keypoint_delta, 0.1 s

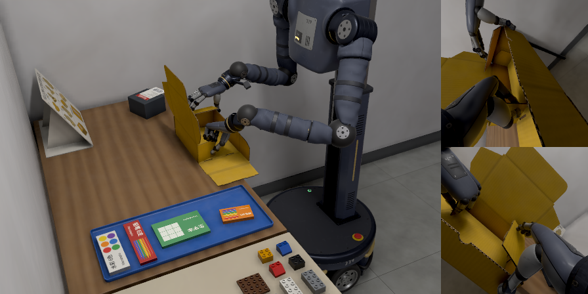R -110 855 1667, -39 90 -20, -75 -43 -49, 96, tips 14 -23 117, 23 114 119, 4 116 119, -13 117 116, -28 111 97. L -79 904 1475, -48 86 -18, 50 9 -86, 0, tips 13 -31 122, 18 -43 123, 6 -46 60, -11 -43 56, -22 -42 51. Base. Camera 1733, -3 52 85, 100 5 0

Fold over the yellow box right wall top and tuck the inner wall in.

R494504490502499509501504507t501501501i499499501m500500500r500501500l499502498 L499517497503502503503502503t505469487i507530477m500501503r500500500l500500500
